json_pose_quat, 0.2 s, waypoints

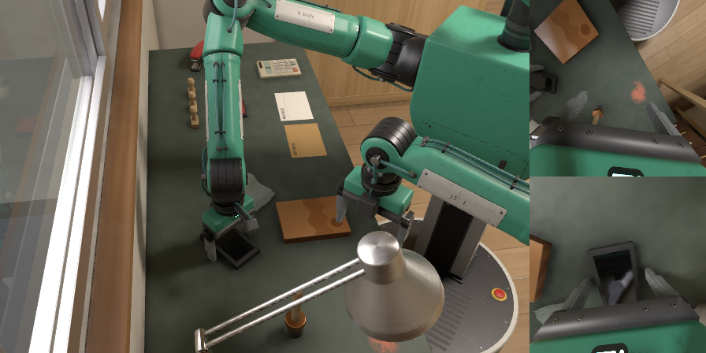R 561 -365 19, 0 0 -100, 99 -17 0, 99. L 496 -74 204, 0 0 -100, 0 100 0, 110. Camera 1124 129 934, -59 -42 -69, -59 81 1
{"right": {"position": [0.561, -0.365, 0.019], "rotation": [0.001, -0.765, -0.644, -0.003], "gripper": 0.099}, "left": {"position": [0.496, -0.074, 0.204], "rotation": [0.002, 0.000, -1.000, -0.001], "gripper": 0.110}}

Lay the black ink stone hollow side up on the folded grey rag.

{"right": {"position": [0.561, -0.365, 0.017], "rotation": [0.000, -0.766, -0.643, -0.003]}, "left": {"position": [0.495, -0.074, 0.204], "rotation": [0.001, 0.000, -1.000, 0.000]}}
